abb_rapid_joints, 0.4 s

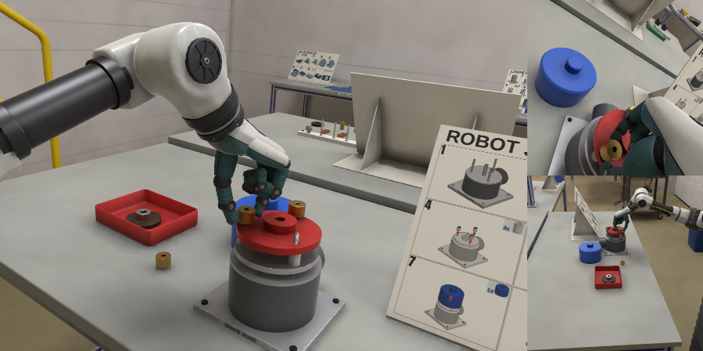R joints 23 62 89 53 -74 13, 495 -585 152, 0 0 -100, 97 -26 0, 16, tips 13 25 124, 15 68 125, 7 44 65, -10 42 57, -22 41 52. Torso joints 337. Base. Camera 80 -902 387, 77 54 -33, 60 -80 8
MoveAbsJ [23.1,61.8,88.5,52.5,-73.8,13.3], vmax, fine, tool0;
g_MoveTo 15.8;
Set_thumb [13.4,25.5,123.7];
Set_index [15.5,68.4,125.1];
Set_middle [6.9,44.2,64.7];
Set_ring [-9.8,41.9,57.3];
Set_little [-21.8,41.3,52.3];
Set_torso [336.8];
Set_base [0.0,0.0,0.0];

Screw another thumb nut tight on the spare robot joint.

MoveAbsJ [24.1,62.8,86.2,58.4,-72.9,4.3], vmax, fine, tool0;
g_MoveTo 17.3;
Set_thumb [14.3,24.7,123.7];
Set_index [14.9,69.2,125.1];
Set_middle [6.7,44.1,70.9];
Set_ring [-9.8,40.9,63.3];
Set_little [-21.6,40.2,57.8];
